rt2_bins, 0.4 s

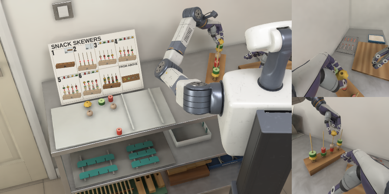R 535 -93 153, -3 48 -88, 94 32 14, 96, tips 15 -12 123, 21 106 124, 4 106 125, -13 107 122, -28 104 102. L 670 52 202, -28 -42 -86, -83 56 -1, 13, tips 14 -26 125, 15 -65 126, 6 -44 66, -10 -42 59, -21 -41 54. Base. Camera -840 372 1261, 72 3 -69, 2 -100 -1

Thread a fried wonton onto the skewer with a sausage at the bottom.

0 128 128 128 128 128 128 0 128 128 128 128 128 128 128 128 128 128 128 128 128 128 128 127 128 101 128 128 128 255 128 128 128 128 128 128 128 128 128 128 128 128 128 128 128 128 128 128
